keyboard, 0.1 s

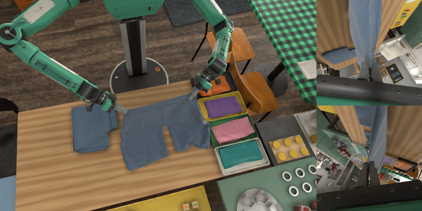R -137 999 417, 75 63 -21, -21 53 82, 3. L 200 1000 499, -56 63 -54, 20 -53 -83, 3. Base. Camera 1293, 3 91 41, 100 -3 0

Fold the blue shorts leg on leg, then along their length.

R> d2 s7 x2 L> d2 s6 x3 B -8 0 0.0
